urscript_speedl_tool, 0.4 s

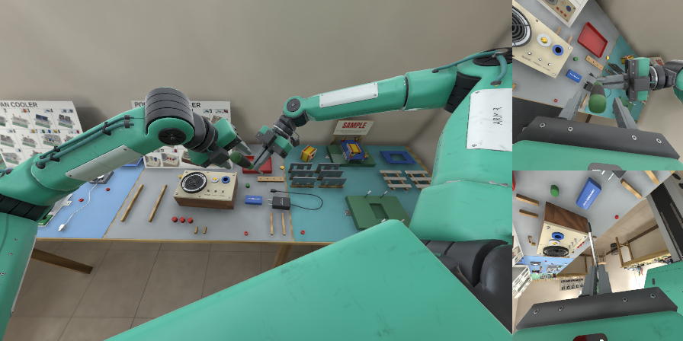R -3 404 373, -61 62 -49, 63 1 -77, 5. L -52 327 331, 43 82 38, 80 -54 25, 60. Base. Head -20 49. Camera 615, 0 75 66, 100 0 0

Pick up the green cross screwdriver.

speedl(in_tool([0.000, 0.000, 0.000, 0.00, 0.00, 0.00]), a=5) # right
rq_move(255) # right
speedl(in_tool([-0.003, 0.002, 0.090, 0.00, 0.00, 0.00]), a=5) # left
rq_move(116) # left
set_base([0.000, 0.000, 0.000])
set_head([0.00, 0.00])
